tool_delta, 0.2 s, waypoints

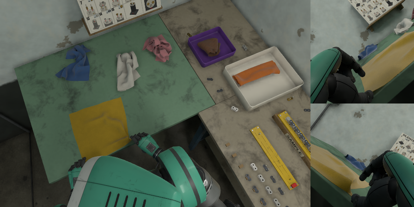R -109 1189 303, -59 66 47, -51 -75 41, 16, tips 15 25 124, 15 68 125, 6 44 74, -10 40 66, -22 39 59. L -344 1192 190, -6 73 69, 6 69 -72, 17, tips 15 -25 125, 15 -70 126, 6 -44 74, -10 -40 66, -22 -39 59. Base. Camera 2042, 0 92 39, 100 0 0

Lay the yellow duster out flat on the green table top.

R501495489500500500501t500500500i500500500m500500500r500500500l500500500 L501506489500500500499t500500499i500500500m500500500r500500500l500500500 B500500500
